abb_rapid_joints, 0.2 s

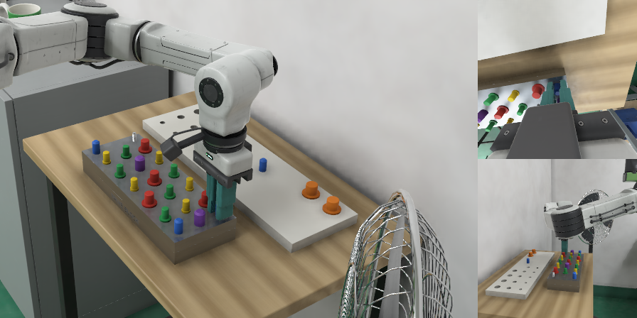R joints -40 76 91 115 -77 -95 -75, 689 -120 861, 0 0 -100, 0 -100 0, 13. Torso joints 356. Base. Camera 120 -882 1560, 52 66 -54, 80 -59 5
MoveAbsJ [-40.3,75.6,90.9,115.3,-76.6,-95.3,-74.5], vmax, fine, tool0;
g_MoveTo 13.3;
Set_torso [356.1];
Set_base [0.0,0.0,0.0];

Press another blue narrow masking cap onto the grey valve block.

MoveAbsJ [-40.3,75.6,90.9,115.5,-76.5,-95.4,-74.7], vmax, fine, tool0;
g_MoveTo 27.3;
